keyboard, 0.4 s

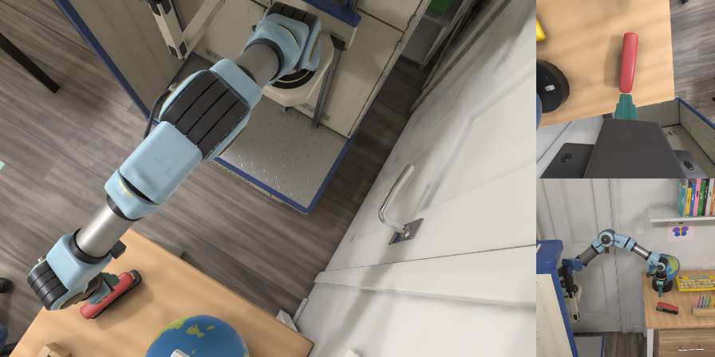R -334 949 -4, 0 100 0, -65 0 76, 0. Camera 1818, 0 97 22, 100 0 0

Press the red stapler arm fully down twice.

> f11
